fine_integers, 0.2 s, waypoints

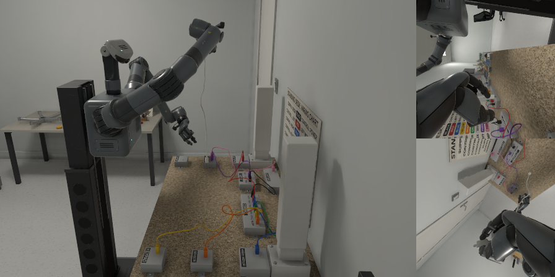R 473 197 727, 10 96 26, 13 25 -96, 3, tips 14 32 123, 24 58 125, 6 45 63, -14 43 56. L 361 321 177, 68 -36 -64, 31 93 -20, 14, tips 17 -25 124, 25 -68 125, 6 -43 75, -13 -40 67. Base. Camera 497 -1399 808, -3 94 -34, 100 3 0
47279,19698,72738,-13089,-13,-1730,294,1436,3193,12314,2444,5773,12527,560,4500,6310,-1356,4279,5627,36133,32108,17722,2635,22816,-3907,1436,1680,-2486,12396,2542,-6800,12504,560,-4344,7455,-1309,-4006,6673,0,0,0

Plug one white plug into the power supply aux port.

47231,19615,72785,-13085,-8,-1727,72,1701,4060,12111,2346,4876,12174,560,4508,6312,-1338,4234,5632,36141,32131,17822,2588,22825,-3881,1436,1691,-2487,12401,2552,-6860,12492,560,-4386,7427,-1320,-4014,6620,9,-3,-7
